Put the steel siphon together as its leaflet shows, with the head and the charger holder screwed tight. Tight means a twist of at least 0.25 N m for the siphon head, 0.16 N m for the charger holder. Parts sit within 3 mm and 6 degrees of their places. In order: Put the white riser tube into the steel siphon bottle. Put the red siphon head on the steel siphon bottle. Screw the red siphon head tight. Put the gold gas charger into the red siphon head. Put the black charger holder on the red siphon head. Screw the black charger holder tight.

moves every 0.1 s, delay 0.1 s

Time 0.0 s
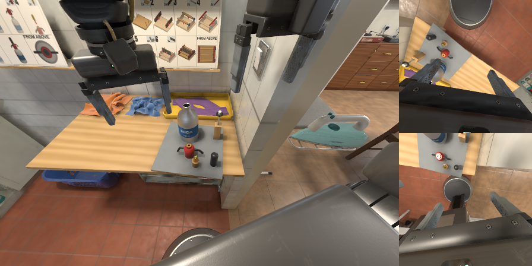C547 R527530308500600500595500532110e588471292 L464547305500600500405500468110e415472260 E481547

hold
E510494
E534479
E568459
E600440
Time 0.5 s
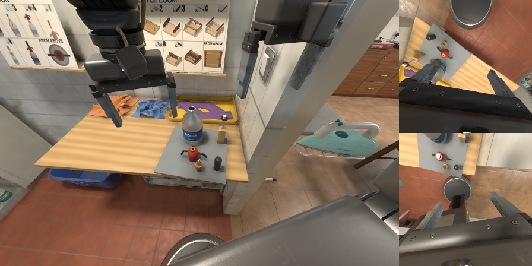C543 R535532304500600500598500522110e595473281 L473549307500600500402500479110e419473268 E488543

E621427
E626424
E612432
E583450
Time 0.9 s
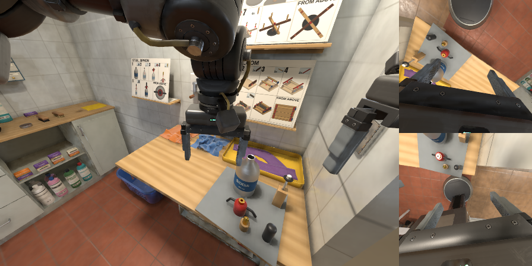C526 R568539273500600500596500472110e609480224 L514556306500600500404500528110e449481297 E516526

hold
hold
hold
hold
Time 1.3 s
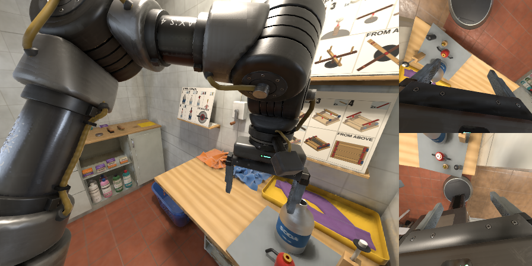C520 R575542260500600500590500456110e607483205 L527559301500600500410500544110e461484304 E526520

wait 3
E493504
E471517
E439538
E406558
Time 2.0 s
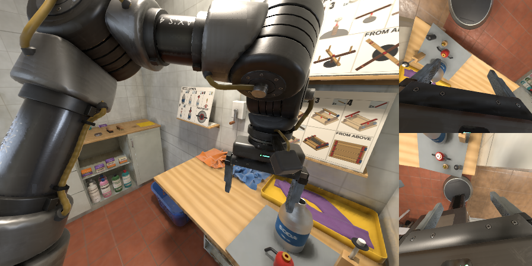C521 R574542262500600500591500459110e608482208 L525558302500600500409500541110e459483303 E524521

E384572
E378575
E391567
E422548
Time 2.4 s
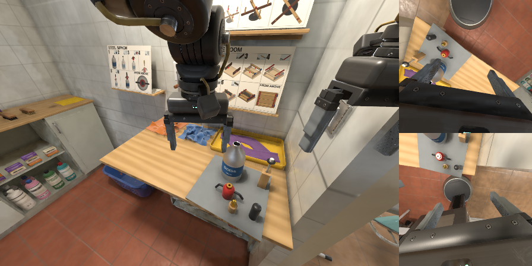C538 R546534296500600500600500507110e602475265 L485551309500600500400500493110e426475278 E496538

hold
hold
hold
hold
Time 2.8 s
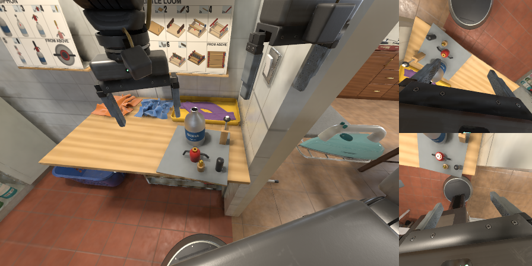C546 R531531306500600500596500527110e591472287 L468548306500600500404500473110e417472264 E484546

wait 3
E506501
E525503
E554507
E588512
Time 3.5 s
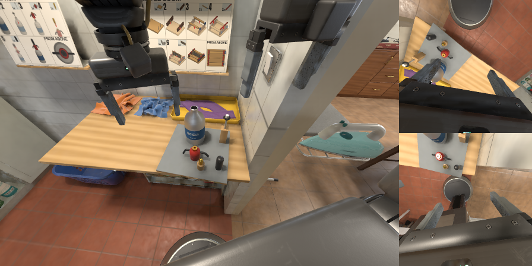C546 R532531306500600500597500525110e593471285 L470547307500600500403500475110e418472265 E485546

E618517
E642520
E657522
E662523
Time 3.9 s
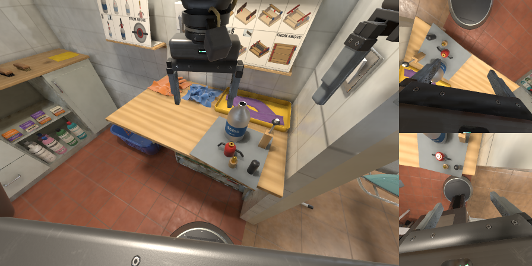C550 R566529279500600500597500475110e609470232 L512546310500600500403500525110e447471300 E515550

E657522
E642520
E619517
E588512
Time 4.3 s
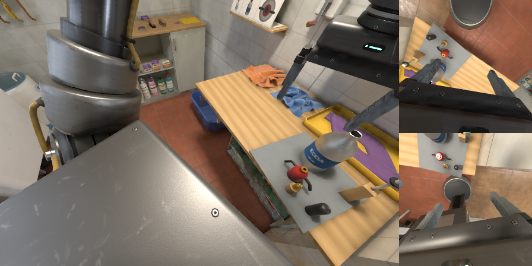C555 R583527228500600500562500422110e588468164 L558544286500600500438500579110e500469317 E552555

E553507
hold
hold
hold
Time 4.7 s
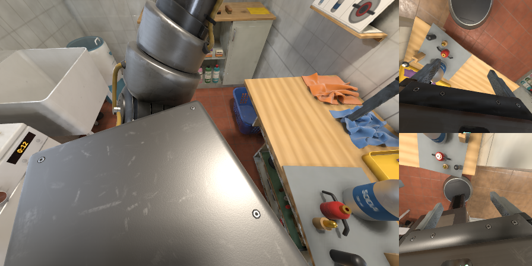C557 R580526208500600500542500409110e570467145 L570543270500600500459500591110e521468314 E566557

hold
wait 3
Re493497499
Re487494498
Re485494497
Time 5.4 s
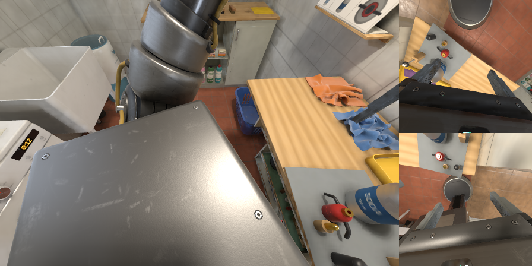C557 R580526207500600500541500409110e568466144 L570543269500600500459500591110e521468314 E566557

hold
hold
hold
E499500
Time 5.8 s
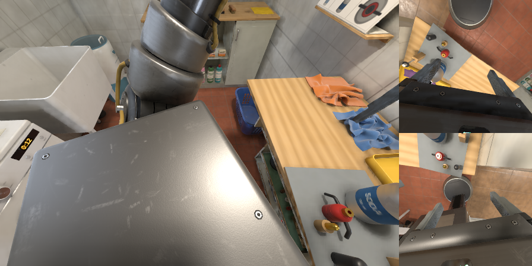C557 R580526207500600500541500409110e566465144 L570543269500600500459500591110e521468314 E566557

E491499
E475496
E453491
E427486
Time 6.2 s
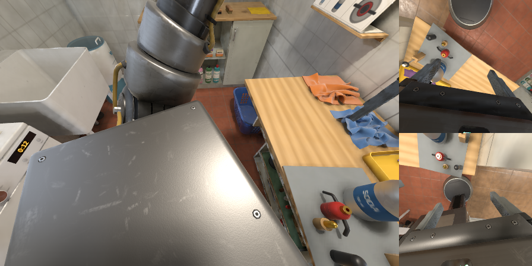C557 R581526212500600500546500411110e570465147 L568543273500600500454500589110e517468315 E563557

E402481
E379477
E360474
E343471
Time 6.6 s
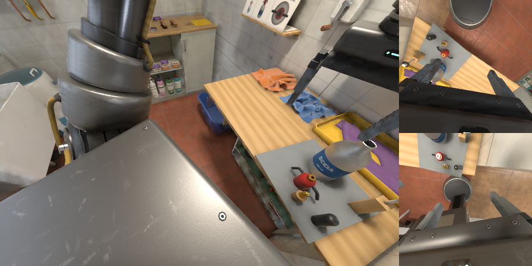C552 R581528246500600500577500437110e597467182 L545545297500600500423500563110e481470314 E539552

E329468
E320466
E315465
E314465
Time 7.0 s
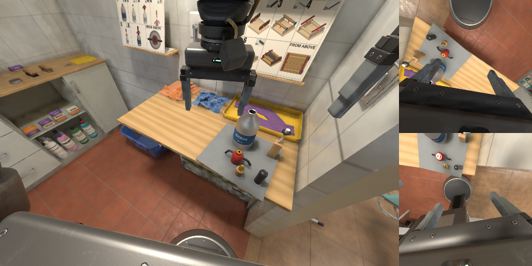C545 R549531295500600500600500503110e602470258 L488548310500600500400500497110e428473282 E498545

E317465
E323466
E335469
E351472
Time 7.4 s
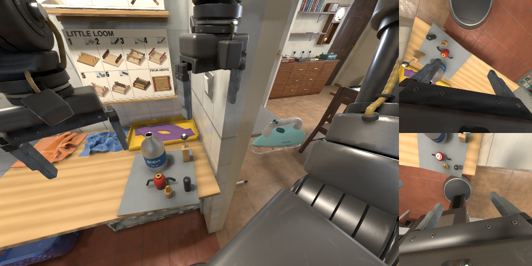C536 R487535311500600500570500571110e551474321 L432552280500600500430500429110e409476218 E454536

E369475
E391479
E416484
E442489
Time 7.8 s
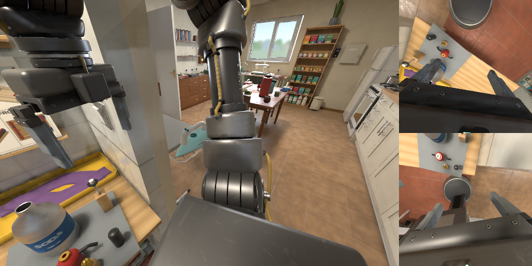C530 R443537293500600500522500597110e493476335 L413554237500600500477500403110e426479173 E423530

hold
hold
hold
hold
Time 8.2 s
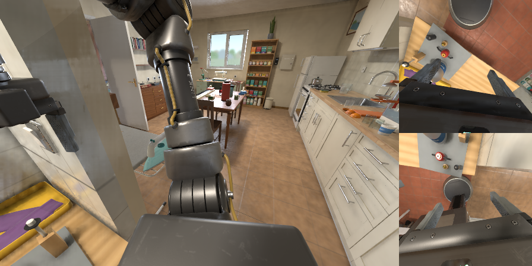C529 R433538284500600500508500600110e476477333 L412555225500600500492500400110e434480162 E414529

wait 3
E504501
E520505
E549513
E583521
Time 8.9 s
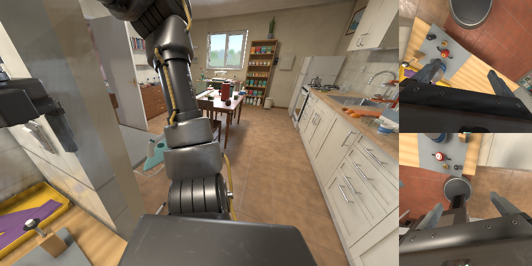C529 R435538286500600500511500599110e480477333 L412555228500600500489500401110e432479165 E416529

E615529
E637534
E648537
E645537
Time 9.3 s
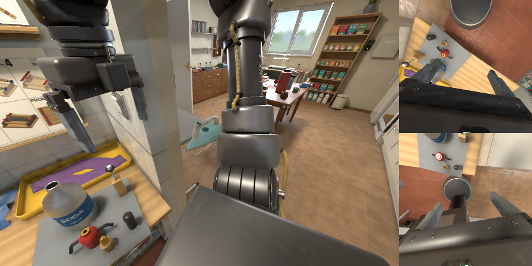C536 R470535308500600500555500584110e531474330 L423552266500600500445500416110e412476201 E443536

E630533
E603526
E568517
hold
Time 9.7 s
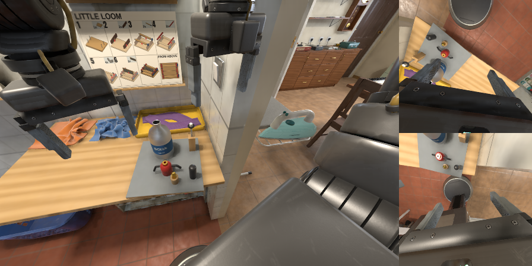C544 R515532311500600500589500545110e579471299 L454548299500600500411500455110e412473248 E473544

hold
hold
hold
hold
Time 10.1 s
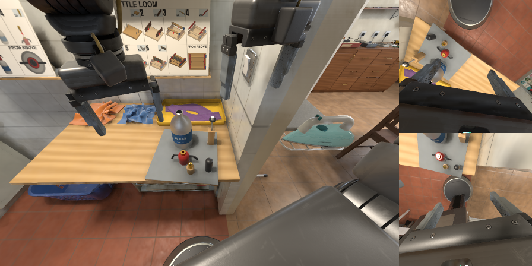C545 R522531309500600500593500537110e585470292 L460548302500600500407500463110e414473255 E478545

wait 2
B499500503
B495500511
B491500523
R499499498 L499499498 B487500535
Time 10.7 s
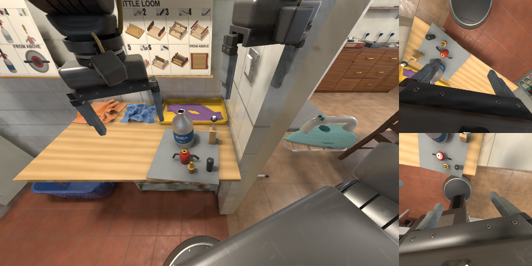C545 R522531309500600500593501537110e585470292 L460548302500600500407500463110e413473254 E478545

B483499544
B479499553
B476499561
R500500499 L500500498 B473498568
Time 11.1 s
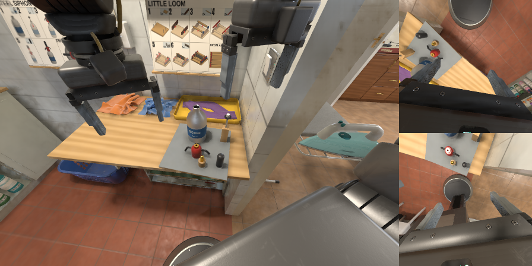C545 R522531309500600500593500537110e585470292 L460548302500600500407500463110e414473255 E478545

L500500499 B470498575
B469498578
B468498581
R500500500 B467497584
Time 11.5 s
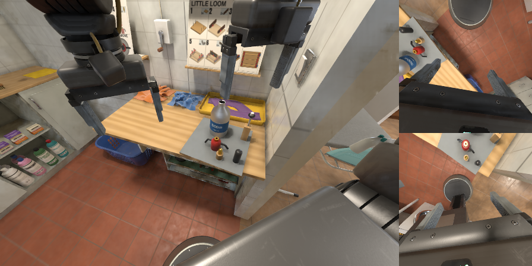C545 R522531309500600500593500537110e585470292 L459548302500600500407500463110e413473255 E478545

B467497583
B468497579
B469498576
B471498572
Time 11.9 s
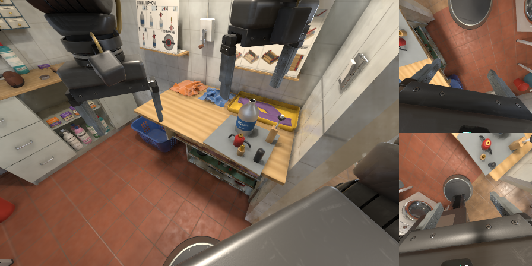C545 R522531309500600500593500537110e585470293 L459548302500600500407500463110e413473255 E478545

B473498568
B476498561
B479499552
R501500500 B483499542
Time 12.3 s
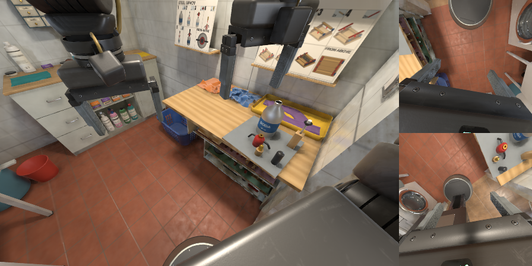C545 R522531309500600500593500537110e586470292 L459548302500600500407500463110e414473258 E478545

B487499533
R502500501 L502500501 B492499522
B496499511
B501499503
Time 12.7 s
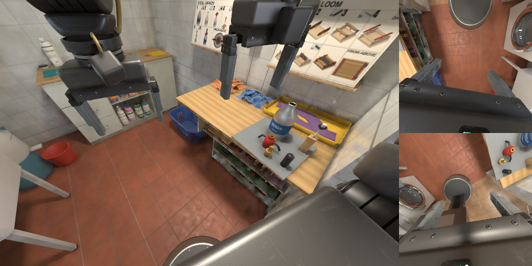C545 R522531309500600500593500537110e585470293 L460548302500600500407500463110e414473255 E478545

B508499501
B516499501
B523499502
B531500503
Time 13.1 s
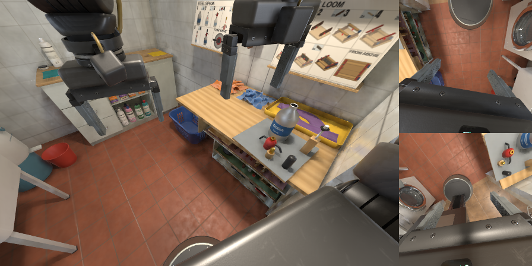C545 R522531309500600500593500537110e585470293 L460548302500600500407500463110e413473256 E478545

B538500504
B544500503
B550500502
B556500502
